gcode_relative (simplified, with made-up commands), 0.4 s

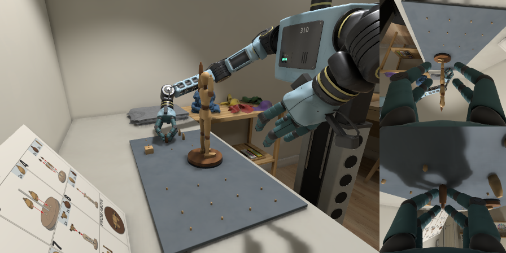R 580 -151 823, 13 68 -72, -98 19 0, 11, tips 18 -13 131, 19 14 131, -19 11 130, -19 -12 130. L 382 320 1005, 17 -65 -74, 97 24 0, 41, tips 18 28 131, 19 -29 131, -19 -28 131, -19 28 131. Base. Camera 634 685 1165, -18 -93 -34, -98 19 -2

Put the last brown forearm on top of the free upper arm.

T1 G91 G1 X-0.2 Y-0.1 Z16.3 A0.0 B0.0 C0.0 S0.0
T2 G91 G1 X0.0 Y0.0 Z0.0 A0.0 B0.0 C0.0 S40.5
